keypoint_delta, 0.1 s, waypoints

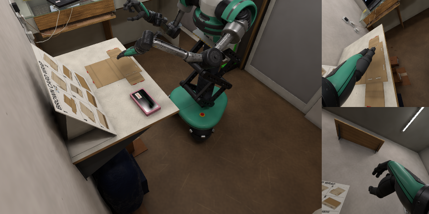R -175 515 1073, -73 2 -68, -18 -97 16, 36, tips 15 21 124, 24 73 125, 6 72 125, -10 40 66, -21 39 60. L -135 701 890, -1 100 0, 77 1 -63, 30, tips 55 -104 74, 27 -144 96, 5 -154 102, -18 -145 98, -40 -123 85. Base. Camera 1694, 0 77 64, 100 1 0

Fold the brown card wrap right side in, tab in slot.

R469550543563479450495536496m500500500r500500498l501500500 L500507500500501500499501499i500500500m500501501r500501500l500500500 B500500500
